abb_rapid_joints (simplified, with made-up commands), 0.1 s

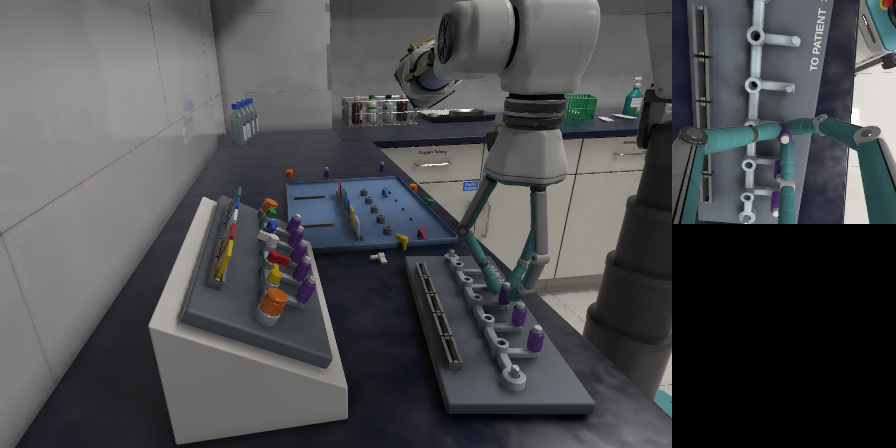R joints 57 21 -62 87 -122 101 116, 515 -8 49, 0 0 -100, -48 88 0, 8, tips 0 -10 198, 11 3 198, -7 8 198. Torso joints 440. Base. Camera 946 233 326, -53 -75 -38, -81 58 -2
MoveAbsJ [57.1,21.5,-61.7,87.0,-122.4,100.9,115.6], v10, fine, tool0;
g_MoveTo 8.3;
Set_thumb [0.0,-9.9,198.0];
Set_index [10.7,2.7,198.1];
Set_middle [-6.8,8.3,198.1];
Set_torso [440.4];
Set_base [0.0,0.0,0.0];

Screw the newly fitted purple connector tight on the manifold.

MoveAbsJ [55.1,20.5,-58.8,87.3,-125.0,103.0,136.0], v150, fine, tool0;
g_MoveTo 5.3;
Set_thumb [0.0,3.4,193.5];
Set_index [-12.4,-1.2,190.1];
Set_middle [8.0,-9.9,190.2];
Set_base [0.0,0.2,0.0];
